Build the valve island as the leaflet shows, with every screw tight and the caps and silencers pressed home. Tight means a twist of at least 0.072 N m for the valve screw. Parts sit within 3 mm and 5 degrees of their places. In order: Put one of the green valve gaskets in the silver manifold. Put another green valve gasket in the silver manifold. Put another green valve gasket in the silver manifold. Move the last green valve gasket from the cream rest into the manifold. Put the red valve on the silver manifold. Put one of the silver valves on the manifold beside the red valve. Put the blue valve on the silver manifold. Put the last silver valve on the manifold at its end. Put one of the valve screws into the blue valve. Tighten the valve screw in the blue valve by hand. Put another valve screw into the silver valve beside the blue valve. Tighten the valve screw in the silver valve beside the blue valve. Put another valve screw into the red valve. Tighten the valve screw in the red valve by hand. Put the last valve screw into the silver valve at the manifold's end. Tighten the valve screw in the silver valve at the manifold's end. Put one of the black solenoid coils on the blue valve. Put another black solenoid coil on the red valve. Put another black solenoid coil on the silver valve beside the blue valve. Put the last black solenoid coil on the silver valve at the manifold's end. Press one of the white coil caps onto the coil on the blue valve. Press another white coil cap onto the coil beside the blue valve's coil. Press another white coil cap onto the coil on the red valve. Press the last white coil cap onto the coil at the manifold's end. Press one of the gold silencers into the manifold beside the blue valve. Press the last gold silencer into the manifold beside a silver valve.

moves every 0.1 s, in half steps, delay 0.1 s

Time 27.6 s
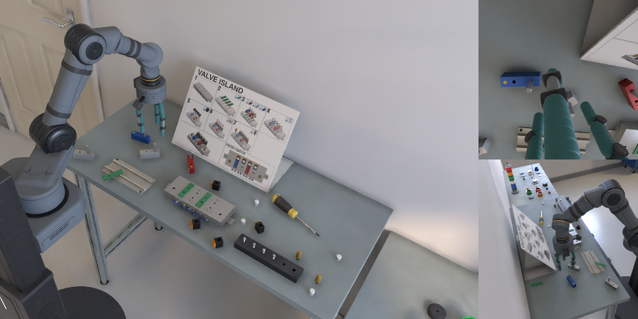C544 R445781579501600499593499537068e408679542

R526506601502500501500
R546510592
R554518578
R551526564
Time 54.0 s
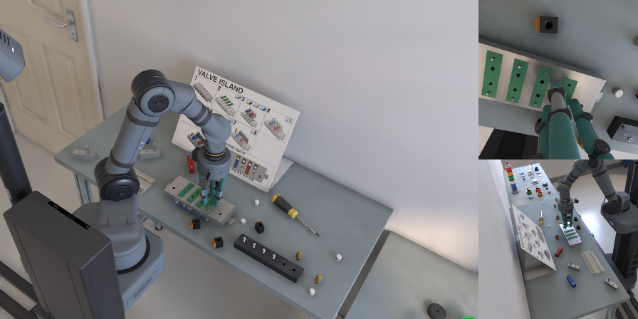C544 R502789502500600500588500547030e463675484

R501510503501502498500
R502508501
R500508500
R500510500
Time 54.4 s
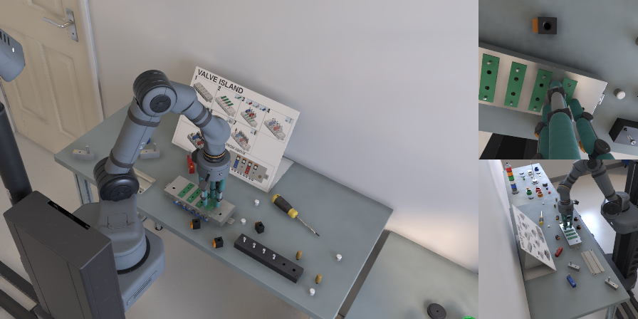C544 R502791502501600500589499545030e464675485

R500500500
hold
hold
hold
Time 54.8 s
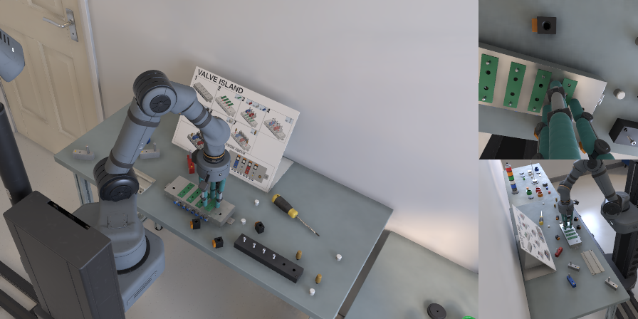C544 R502791502501600500589499545030e464675485

hold
hold
R500496500
R498494499
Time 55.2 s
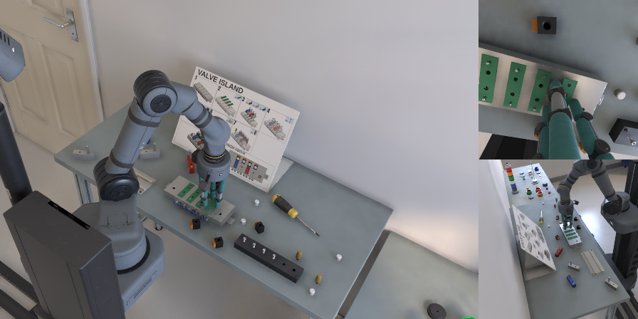C544 R502791502501600500589499545030e464675485

R500494500
R500498500
hold
hold
R500502500
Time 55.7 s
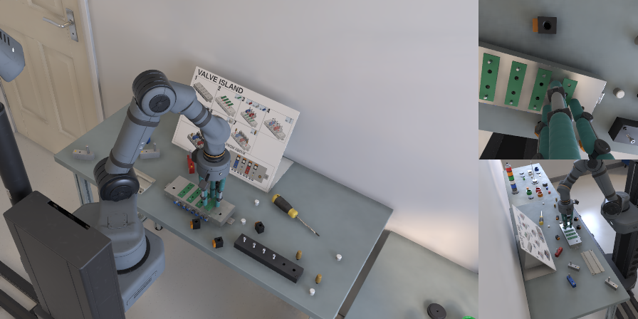C544 R502790502501600500589499545030e463675485

R500504500
R499506502
R499508502
R500508500
